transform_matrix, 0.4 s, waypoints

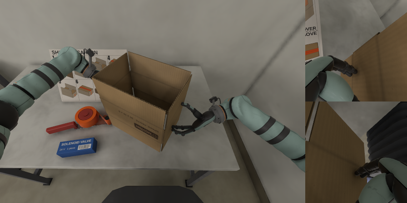R 379 -96 226, 21 95 23, -61 31 -73, 81, tips 13 -9 103, 17 83 106, 3 90 105. L 523 154 224, -67 -67 -32, -66 33 68, 81, tips 13 10 103, 17 -83 106, 4 -89 106. Base. Head 0 45. Camera 122 -2 620, 64 0 -77, 0 -100 0
right matrix: 0.767 -0.606 0.209 0.379 -0.014 0.311 0.950 -0.096 -0.641 -0.732 0.230 0.226; gripper: 0.081; thumb: 0.013 -0.009 0.103; index: 0.017 0.083 0.106; middle: 0.003 0.090 0.105
left matrix: 0.342 -0.658 -0.671 0.523 -0.667 0.333 -0.667 0.154 0.662 0.676 -0.324 0.224; gripper: 0.081; thumb: 0.013 0.010 0.103; index: 0.017 -0.083 0.106; middle: 0.004 -0.089 0.106
base: 0.000 0.000 0.000
head: -0.001 0.781

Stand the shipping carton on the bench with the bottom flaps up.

right matrix: 0.769 -0.605 0.209 0.381 -0.013 0.311 0.950 -0.090 -0.640 -0.733 0.231 0.228; gripper: 0.069; thumb: 0.018 -0.006 0.103; index: 0.020 0.074 0.107; middle: 0.003 0.091 0.105
left matrix: 0.341 -0.654 -0.675 0.519 -0.666 0.339 -0.664 0.148 0.664 0.676 -0.320 0.224; gripper: 0.070; thumb: 0.020 0.003 0.105; index: 0.019 -0.074 0.107
base: 0.000 0.011 0.002
